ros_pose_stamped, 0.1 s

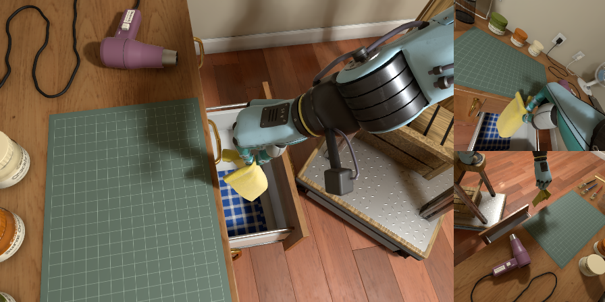R 750 -352 919, 0 0 -100, 42 -91 0, 0, tips 13 38 125, 18 50 125, 6 45 63, -10 43 56, -22 42 51. Camera 973 -278 1425, -37 -21 -90, -57 82 5
pose: {position: {x: 0.7501, y: -0.3515, z: 0.9188}, orientation: {x: 0.977, y: 0.214, z: 0.000, w: 0.002}}
gripper: {position: 0.0000}
thumb: {thumb_x: 0.0126, thumb_y: 0.0380, thumb_z: 0.1254}
index: {index_x: 0.0184, index_y: 0.0496, index_z: 0.1252}
middle: {middle_x: 0.0064, middle_y: 0.0449, middle_z: 0.0628}
ring: {ring_x: -0.0101, ring_y: 0.0434, ring_z: 0.0556}
little: {little_x: -0.0219, little_y: 0.0419, little_z: 0.0508}

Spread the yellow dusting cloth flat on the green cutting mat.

gripper: {position: 0.0004}
thumb: {thumb_x: 0.0165, thumb_y: 0.0605, thumb_z: 0.1174}
index: {index_x: 0.0198, index_y: 0.0318, index_z: 0.1172}
middle: {middle_x: 0.0064, middle_y: 0.0450, middle_z: 0.0627}
ring: {ring_x: -0.0103, ring_y: 0.0437, ring_z: 0.0553}
little: {little_x: -0.0216, little_y: 0.0419, little_z: 0.0508}
